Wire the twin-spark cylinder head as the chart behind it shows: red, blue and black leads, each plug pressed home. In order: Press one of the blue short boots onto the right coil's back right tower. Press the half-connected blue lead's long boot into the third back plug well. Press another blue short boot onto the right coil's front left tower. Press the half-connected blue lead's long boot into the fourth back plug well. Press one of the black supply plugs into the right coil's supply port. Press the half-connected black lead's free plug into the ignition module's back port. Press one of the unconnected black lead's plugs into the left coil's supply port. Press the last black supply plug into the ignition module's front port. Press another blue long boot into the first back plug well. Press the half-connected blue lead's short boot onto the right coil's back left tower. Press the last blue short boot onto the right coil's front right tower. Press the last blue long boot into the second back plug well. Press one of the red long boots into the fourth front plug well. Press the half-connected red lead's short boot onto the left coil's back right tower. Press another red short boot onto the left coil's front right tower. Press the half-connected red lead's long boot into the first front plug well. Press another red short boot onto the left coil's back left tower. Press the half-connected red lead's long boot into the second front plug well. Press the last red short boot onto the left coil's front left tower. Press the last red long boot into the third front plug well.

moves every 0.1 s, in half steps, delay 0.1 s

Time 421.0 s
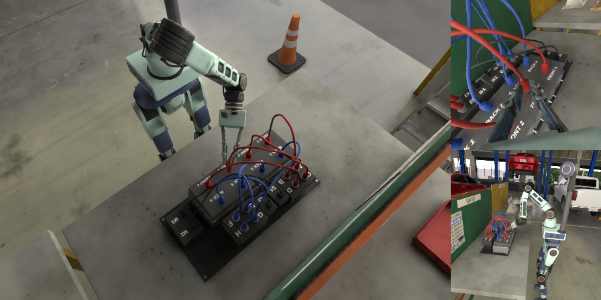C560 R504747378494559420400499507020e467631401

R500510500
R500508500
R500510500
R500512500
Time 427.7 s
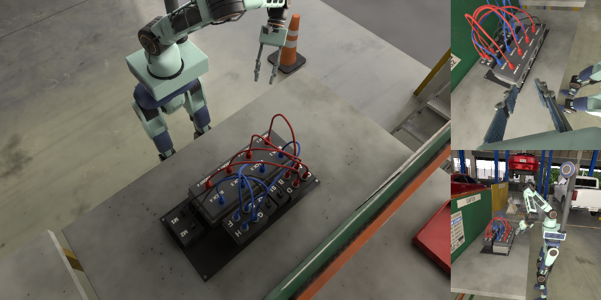C560 R538719456484575436403498523045e499625437

R507498507
hold
R500500500
hold
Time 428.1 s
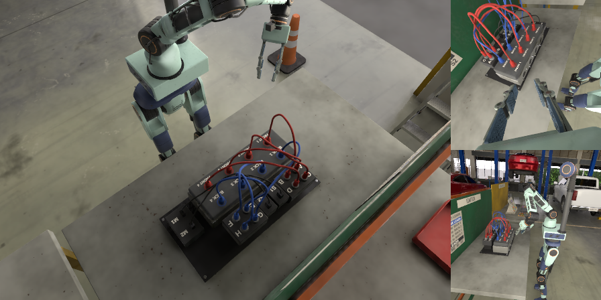C560 R539719458484575436403498523045e500625439

hold
hold
hold
hold
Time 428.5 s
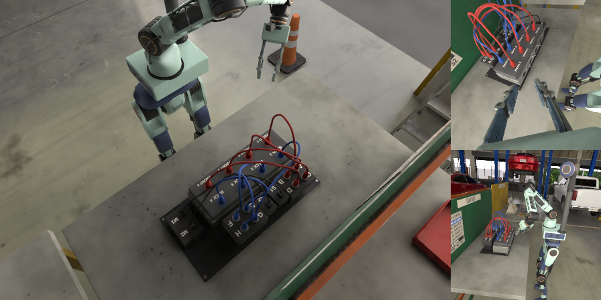C560 R539719458484576436403499523045e500625439

hold
hold
hold
hold
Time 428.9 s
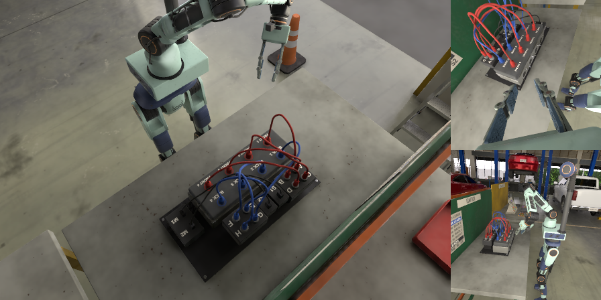C560 R539719458484576436403499523045e500625439

done
